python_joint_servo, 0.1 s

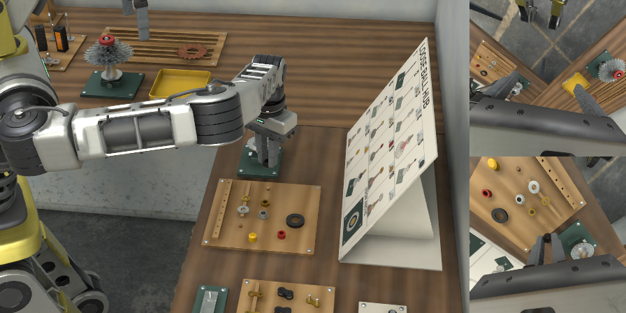R joints 98 23 -111 80 -79 74 -157, 510 -111 78, 0 0 -100, -51 86 0, 15. L joints 131 39 -94 114 128 -97 76, 319 121 324, 0 0 -100, 0 100 0, 110. Torso joints 433. Base. Camera 1 -1300 1046, 28 75 -60, 93 -36 -3
right.servo_j([1.712, 0.410, -1.933, 1.393, -1.379, 1.295, -2.741])
right.gripper.move(0.015)
left.servo_j([2.283, 0.680, -1.646, 1.990, 2.230, -1.686, 1.329])
left.gripper.move(0.110)
torso.move(0.433)
base.move(0.000, 0.000, 0.000)

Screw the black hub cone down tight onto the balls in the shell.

right.servo_j([1.781, 0.342, -1.899, 1.335, -1.312, 1.374, -2.779])
right.gripper.move(0.011)
left.servo_j([2.282, 0.680, -1.646, 1.991, 2.229, -1.685, 1.329])
